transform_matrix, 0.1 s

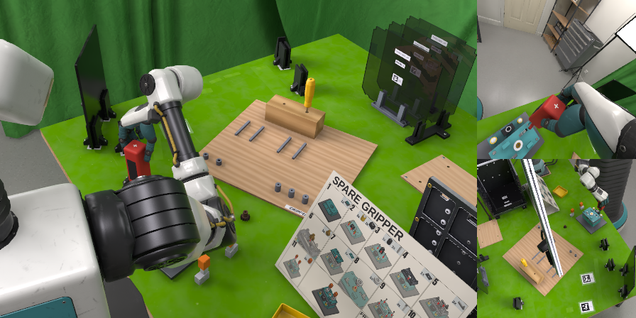R 510 -264 292, -5 5 -100, 64 77 0, 33, tips 28 21 126, 21 71 127, 3 67 125, -12 59 122, -27 61 109. Base. Camera -435 -99 1088, 69 -31 -66, -38 -92 3
matrix: -0.764 0.643 -0.054 0.510 0.641 0.766 0.050 -0.264 0.073 0.004 -0.997 0.292; gripper: 0.033; thumb: 0.028 0.021 0.126; index: 0.021 0.071 0.127; middle: 0.003 0.067 0.125; ring: -0.012 0.059 0.122; little: -0.027 0.061 0.109
base: 0.000 0.000 0.000

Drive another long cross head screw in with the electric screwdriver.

matrix: -0.764 0.643 -0.059 0.509 0.641 0.766 0.050 -0.265 0.077 0.000 -0.997 0.286; gripper: 0.018; thumb: 0.025 0.069 0.105; index: 0.020 0.039 0.115; middle: 0.004 0.051 0.118; little: -0.027 0.060 0.109
